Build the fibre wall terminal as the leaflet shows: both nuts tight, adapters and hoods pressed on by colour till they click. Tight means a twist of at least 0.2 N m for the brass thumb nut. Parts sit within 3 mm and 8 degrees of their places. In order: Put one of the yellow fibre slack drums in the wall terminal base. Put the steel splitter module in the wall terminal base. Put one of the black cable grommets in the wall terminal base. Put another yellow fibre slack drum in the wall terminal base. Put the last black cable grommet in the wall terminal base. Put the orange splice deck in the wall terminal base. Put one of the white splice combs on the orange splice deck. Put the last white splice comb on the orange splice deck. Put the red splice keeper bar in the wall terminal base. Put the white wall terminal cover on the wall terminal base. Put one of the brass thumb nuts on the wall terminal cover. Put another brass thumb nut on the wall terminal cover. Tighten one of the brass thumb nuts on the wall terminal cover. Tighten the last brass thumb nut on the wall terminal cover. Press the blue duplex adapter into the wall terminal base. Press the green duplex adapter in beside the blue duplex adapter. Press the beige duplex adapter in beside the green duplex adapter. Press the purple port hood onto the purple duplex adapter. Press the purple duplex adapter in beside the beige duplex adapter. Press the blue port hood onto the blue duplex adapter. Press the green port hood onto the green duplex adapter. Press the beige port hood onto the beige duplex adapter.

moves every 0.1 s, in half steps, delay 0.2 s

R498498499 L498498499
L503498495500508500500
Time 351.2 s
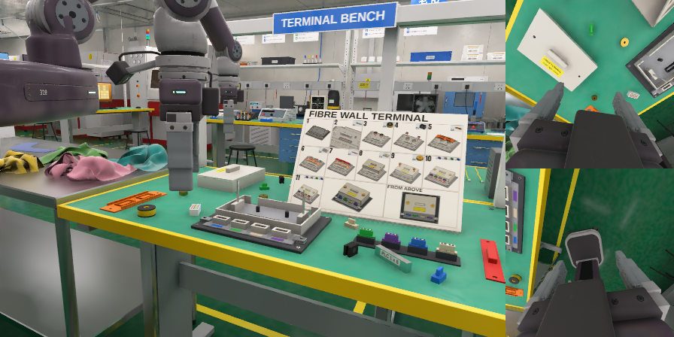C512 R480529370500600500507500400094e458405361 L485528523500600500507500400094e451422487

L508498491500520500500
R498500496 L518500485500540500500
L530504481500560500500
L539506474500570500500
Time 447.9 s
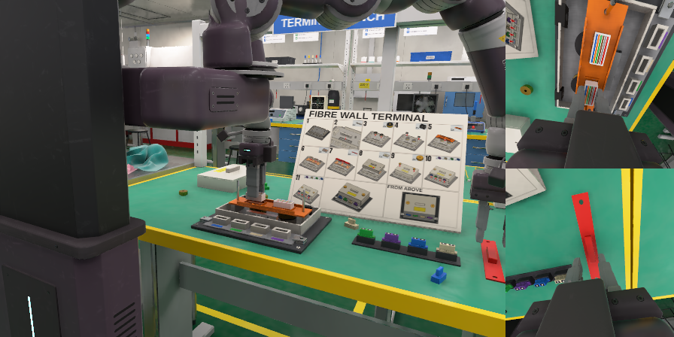C512 R618566407500600500586500450032e578452404 L506561461500600500453500412021e484438456

L495502504
L495500504
L496498500
L499498495
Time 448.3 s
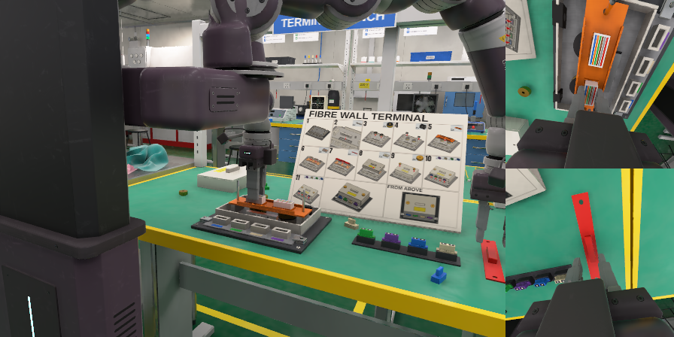C512 R618566407500600500586500450032e578452404 L506562461500600500453500412021e485439457

L500498493
L500500496
L500502500
L500504500
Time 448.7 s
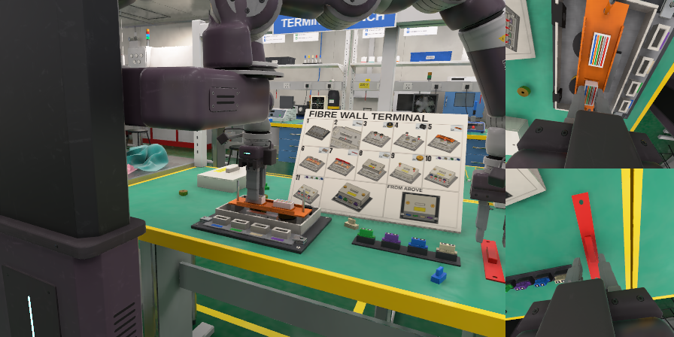C512 R618566407500600500586500450032e578452404 L506562460500600500453500412021e485439456

L499506502
L499504502
R497498501
hold
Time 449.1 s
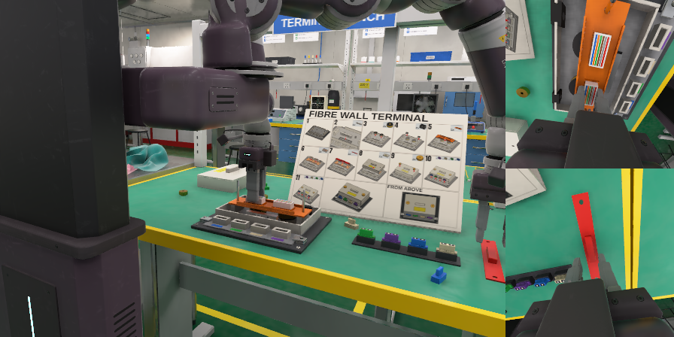C512 R618566407500600500586500450032e578452404 L506563460500600500453500412021e485439456

hold
hold
L498498499
hold
hold
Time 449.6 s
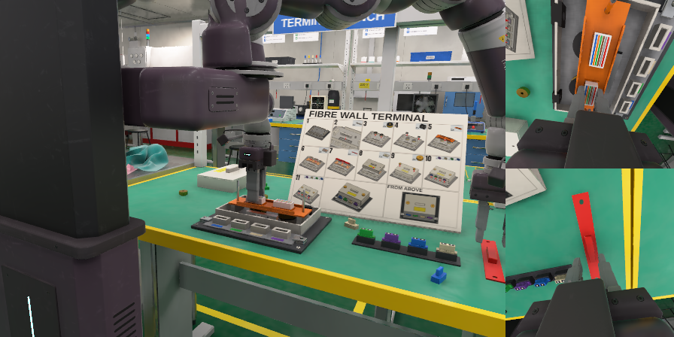C512 R618566407500600500586500450032e578452404 L506563460500600500453500412021e485439456

hold
R498516492500500500505 L498498499500500500515
R498534487 L498500499500500500511
R498536492500500500497
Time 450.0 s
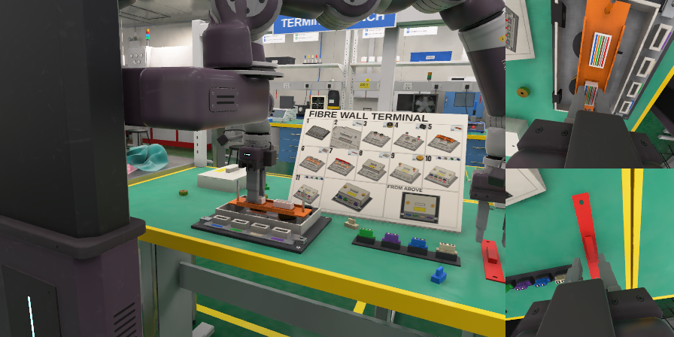C512 R618568406500600500586500450037e578454404 L506563460500600500453500412035e485439456

R498526499 L497498501
R497512501
hold
hold
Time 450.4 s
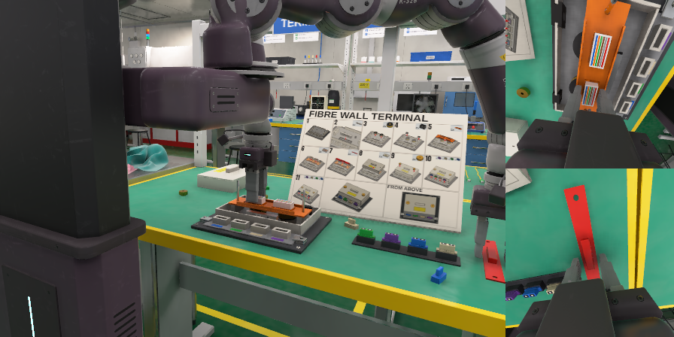C512 R619574406499600500586501450037e578460403 L506563460499600500453500412032e485439456

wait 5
R498496499
hold
hold
hold
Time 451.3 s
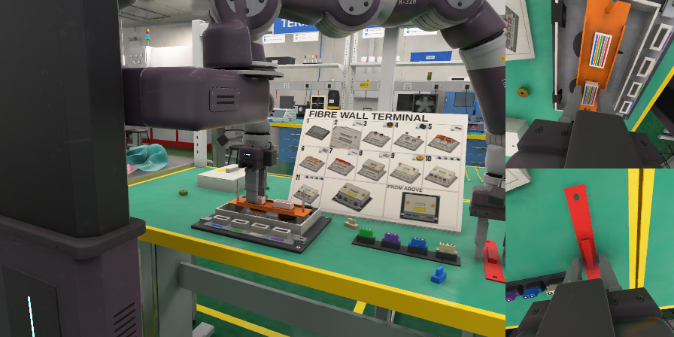C512 R619574406500600500586500450034e578460403 L506563460499600500453500412032e485439456

R497498498501500498466
hold
R498498499500500500500
hold
hold
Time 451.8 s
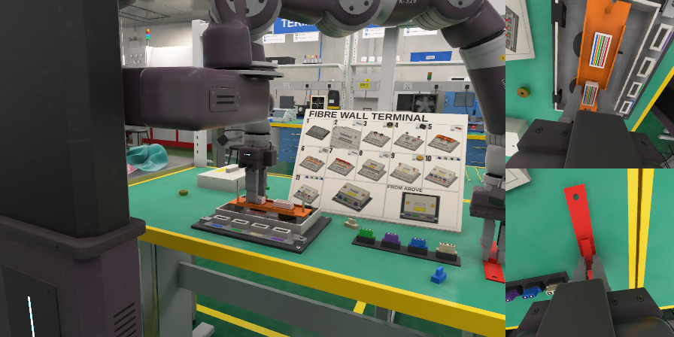C512 R619574405500600500586500450013e578459403 L506563460499600500453500412032e485439456

hold
R497474498 L496478500500500500506
R490448501500496500500 L496454507500496500500
R459434518500482500500 L488436539500476500500
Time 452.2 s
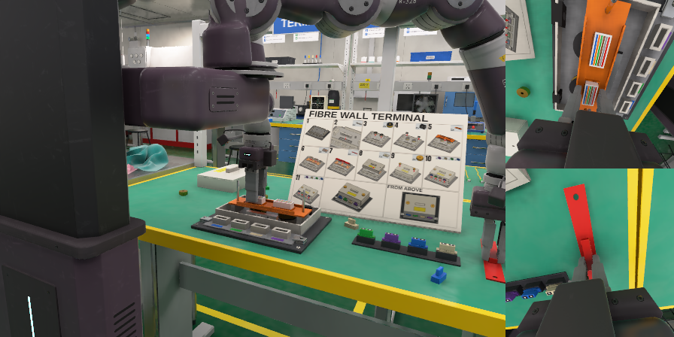C512 R619572405500600500586500450013e578457403 L506561461499600500453500412033e484438456

R425434537500464500500 L477434577500454500500
R402442551499452502500 L469456607500440500500
R389452557499446502500 L464484623500432500500
R385460557501444503500 L466500627500430500500
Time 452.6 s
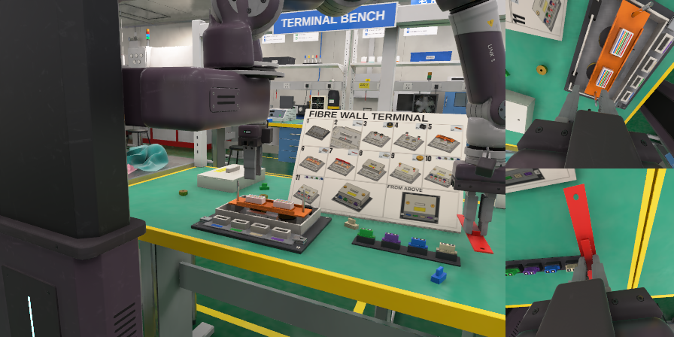C512 R605559412501600500596499471013e574439408 L502549475500600500481500402038e477427466

R383464556501442503500 L468504628502430501500
R382474553501442503500 L471506627502430501500
R380480552501444503500 L474506626502430501500
R389480550499446502500 L474504622502432501500
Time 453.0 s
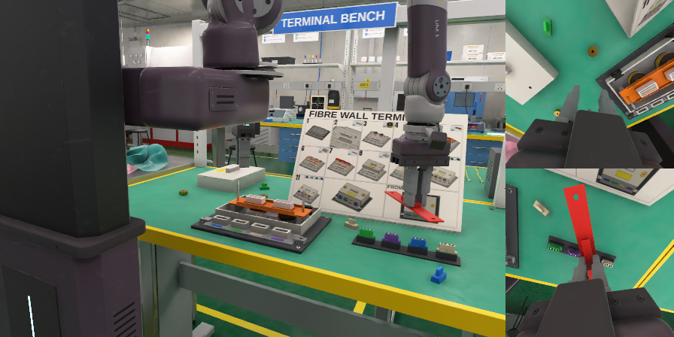C512 R580552424501600500599499514013e565426420 L496550503500600499533499406038e469431484

R400478547499450502500 L474504615502436501500
R401480548499450502500 L473506612504442500500
R393482550502446501500 L472508616504444500500
R384484554502442501500 L473510603502456501500
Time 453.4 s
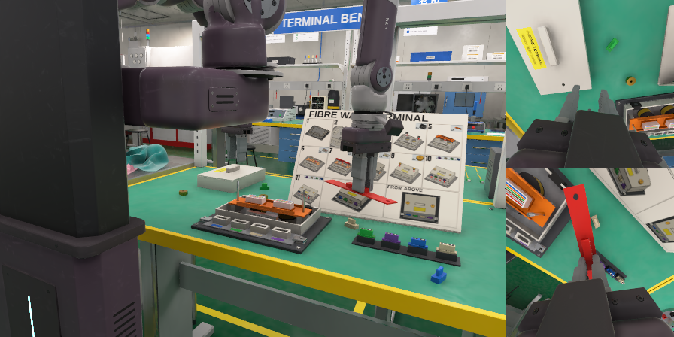C512 R560548434500600500589500546013e558422430 L491551526500600498570499428038e464436495

R379490554501442503500 L475512576502476501500
R378498553501448503500 L482512545503490499500
R383502551501458503500 L491512518
R405510541502472504500 L496510502
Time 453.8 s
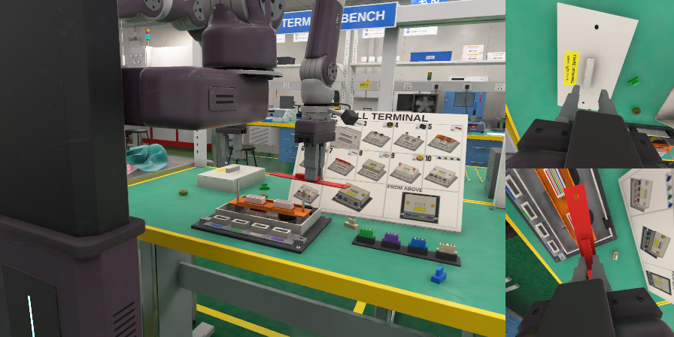C512 R532546447501600499558500581013e534419452 L486553546500600499586499450038e458447505

R438518526502486504500
R468518514
R490514506502500501500
R499508502
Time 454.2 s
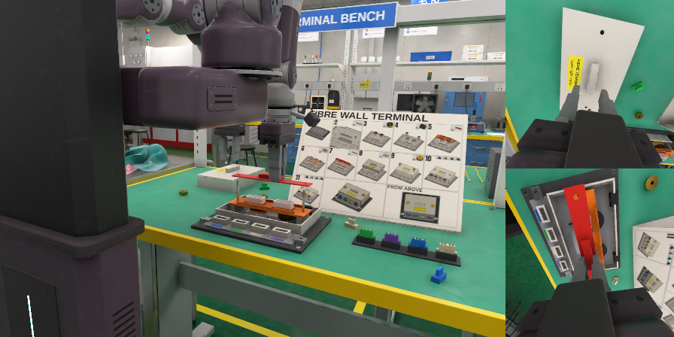C512 R517549454500600500547500588013e520422461 L485555547500600500586500450038e458448506

hold
L499498497
hold
hold
hold
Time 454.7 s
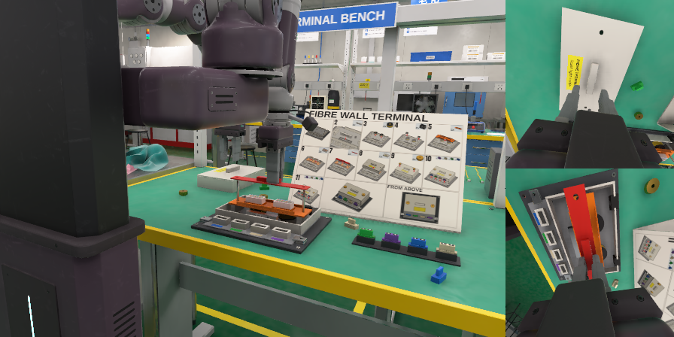C512 R517550454500600500547500588013e520423462 L485555547500600500586500450038e458448506

hold
R499500497 L499498497
hold
Re499498483 L501498498
Re499498483
Re499498483
hold
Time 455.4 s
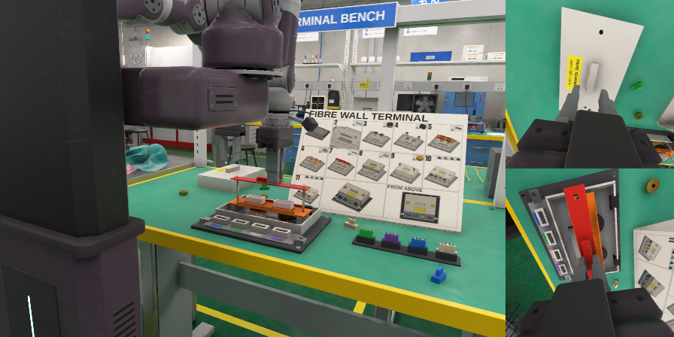C512 R517550454500600500547500588013e520424462 L486555547500600500586500450038e458448506

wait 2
R503502499
R504504500
R503506499
R501506498
R500506500
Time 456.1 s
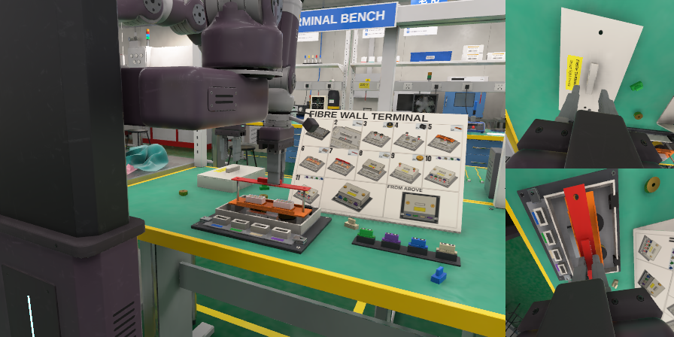C512 R518551454500600500547500588013e521425463 L486555547500600500586500450038e458448506

R502508501
R503510499 L499498497
R501510498
R501510498
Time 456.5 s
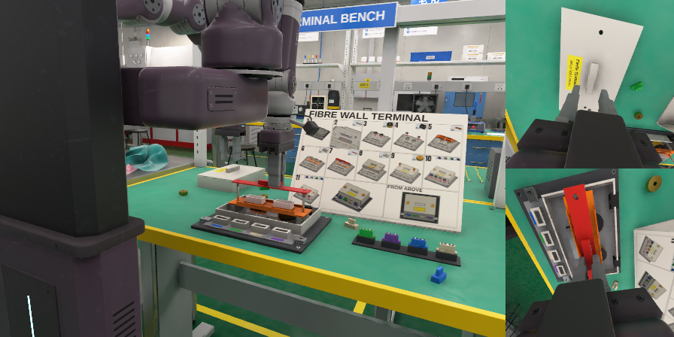C512 R518553454500600500547500588013e522427463 L486555547500600500586500450038e458448506

R501508498
R501506498
R504504498
R503502499
